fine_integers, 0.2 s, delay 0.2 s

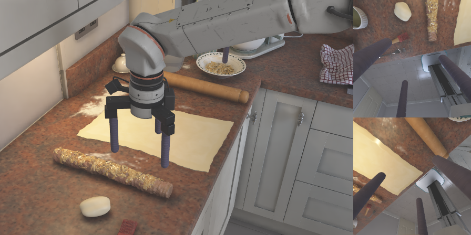R 683 -230 231, 0 1 -100, -2 -100 -1, 116. L 659 304 245, 0 0 -100, 0 -100 0, 116. Camera 366 937 807, 28 -77 -57, -93 -37 5
68325,-22983,23088,-31357,242,7,11600,65884,30435,24524,31400,1,46,11600

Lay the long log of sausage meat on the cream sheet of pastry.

68813,-13774,21610,-30614,2231,-295,11100,68940,28310,19073,30956,5,1000,11100
